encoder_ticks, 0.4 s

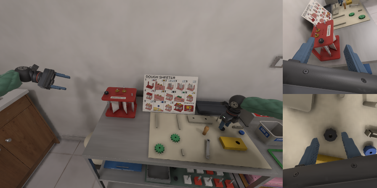R joints 69 89 -93 106 82 -67 8, 564 -678 910, 0 0 -100, 17 -98 0, 50. L joints 75 55 -75 81 152 -74 61, 854 299 1199, -11 -94 -31, -79 27 -55, 65. Torso joints 793. Base. Camera 148 -19 1569, 79 -16 -59, -20 -98 0
2830,3063,989,3251,2986,1291,2140,50,2902,2679,1193,2968,3780,1210,2742,65,793,0,0,2048

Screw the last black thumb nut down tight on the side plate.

2809,3051,981,3235,2978,1321,2141,50,2901,2679,1193,2968,3780,1210,2742,65,793,0,0,2048
